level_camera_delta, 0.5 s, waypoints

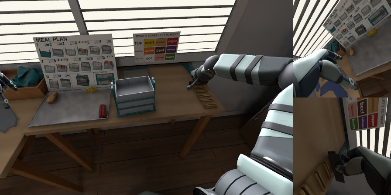R 294 449 562, 44 88 20, -24 -10 97, 0, tips 13 33 104, 20 45 105, 5 44 106, -8 34 52. L -442 282 280, -1 100 -1, 43 -1 -90, 54, tips 12 6 104, 13 -83 106, 5 -36 62, -8 -34 55. Base. Head -20 46. Camera 513, 0 72 69, 100 0 0

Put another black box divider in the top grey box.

R416447467502459498500t501512496i499497499m499494497r500501497 L500500500500500500499t500500500i499498500m500499500r500500499
